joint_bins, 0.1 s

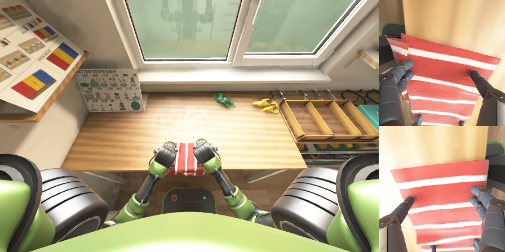R joints -37 -16 128 -24 -80 -143, 360 -66 797, -1 0 -100, -100 4 1, 110, tips 0 -64 145, 12 63 147, -12 63 147. L joints -32 -22 132 -21 -76 -148, 344 103 797, -1 0 -100, 100 2 -1, 110, tips 0 65 145, 12 -63 147, -12 -63 147. Torso joints 558. Base. Head 0 58. Camera 100 0 1549, 53 0 -85, 0 -100 0

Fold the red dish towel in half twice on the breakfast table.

128 128 128 128 128 128 222 128 128 128 128 128 128 128 128 128 126 126 129 127 128 130 222 128 128 128 128 128 128 128 128 128 128 128 128 128 128 128
